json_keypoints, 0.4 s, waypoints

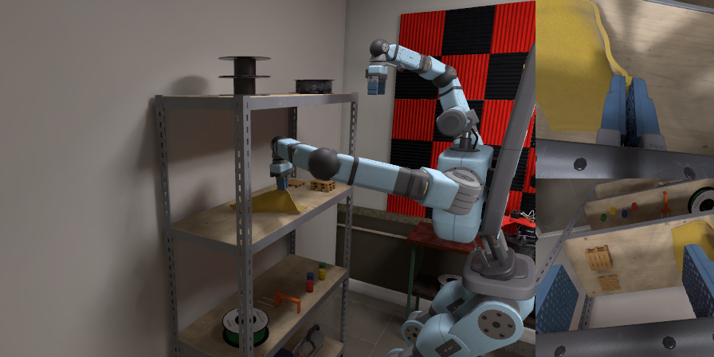R 428 -64 1607, 0 0 -100, 0 100 0, 94. L 691 260 1229, -4 -5 -100, 2 100 -5, 4. Camera -85 1550 1621, 53 -81 -23, -84 -55 0
{"right": {"points": [428.1, -63.6, 1726.8, 428.0, -120.6, 1606.8, 428.2, -6.6, 1606.8]}, "left": {"points": [696.2, 266.4, 1348.6, 691.2, 272.4, 1228.2, 690.7, 248.2, 1229.4]}}

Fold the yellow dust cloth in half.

{"right": {"points": [428.0, -64.1, 1726.8, 428.0, -121.0, 1606.8, 428.1, -7.0, 1606.9]}, "left": {"points": [697.8, 187.3, 1341.3, 688.8, 201.9, 1221.8, 688.1, 176.1, 1221.5]}}
